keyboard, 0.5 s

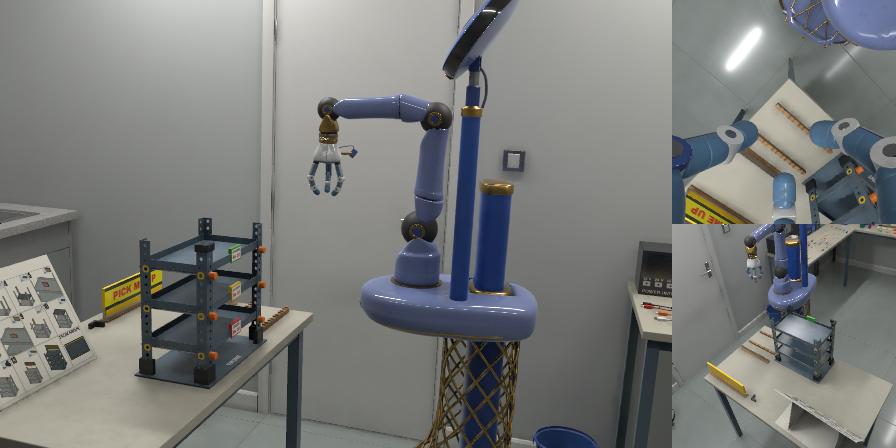R -19 340 2206, -1 100 3, -9 3 -100, 43, tips 0 -30 146, 25 15 147, -25 15 147. Base. Camera 738, 1 20 98, 100 -3 0

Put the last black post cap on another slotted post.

B 21 -106 13.6
